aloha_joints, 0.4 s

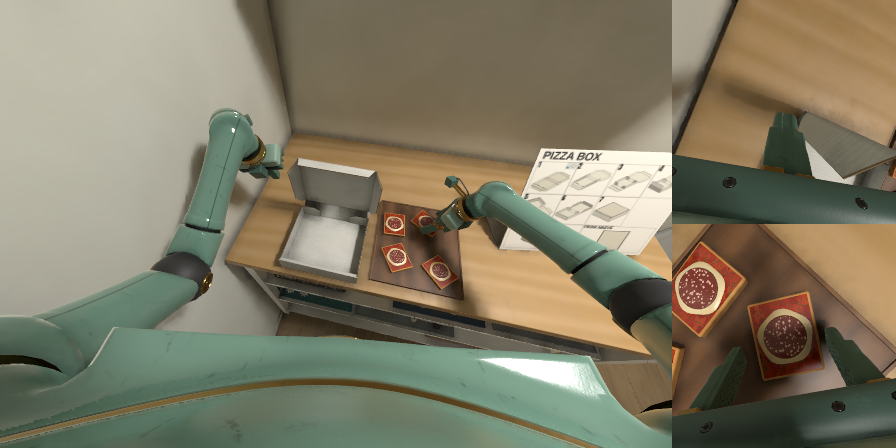R joints 38 44 -53 79 84 -65 -7, 509 -281 922, 29 30 -91, 72 -69 0, 80. L joints 34 10 -12 90 58 -118 57, 561 204 1052, 39 -13 -91, 1 -99 15, 0. Torso joints 487. Base. Camera 97 4 1512, 55 3 -83, 5 -100 0
[0.601, 0.167, -0.214, 1.573, 1.020, -2.054, 0.987, 0.00, 0.664, 0.772, -0.918, 1.377, 1.466, -1.141, -0.118, 0.73, 0.487, 0.000, 0.000, 0.000]

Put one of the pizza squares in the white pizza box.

[0.601, 0.167, -0.214, 1.572, 1.020, -2.053, 0.986, 0.00, 0.662, 0.745, -0.921, 1.335, 1.452, -1.120, -0.143, 0.73, 0.487, 0.000, 0.000, 0.000]
